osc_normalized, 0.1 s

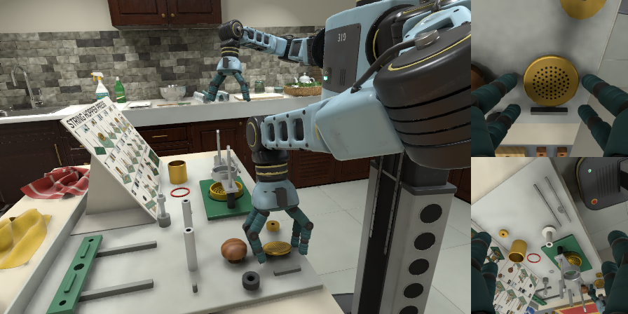R 377 -293 252, 9 24 -97, -94 35 0, 112, tips 18 -66 131, 19 66 131, -19 66 131, -19 -66 131. L 307 251 33, -5 26 -97, -99 -17 0, 64, tips 19 40 131, 19 -40 131, -19 -40 131, -19 40 131. Base. Camera 398 680 377, -3 -94 -34, -100 5 -4

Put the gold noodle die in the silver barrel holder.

[0.000, 0.000, 0.000, 0.000, 0.000, 0.000, -1.00, 0.000, 0.000, 0.000, 0.000, 0.000, 0.000, 0.000, 0.000, 0.000, 0.000, 0.000, 0.000, 0.000, -0.001, -0.006, 0.000, 0.000, 0.000, -0.15, 0.000, 0.000, 0.000, 0.000, 0.000, 0.000, 0.000, 0.000, 0.000, 0.000, 0.000, 0.000, 0.000, 0.000, 0.000]
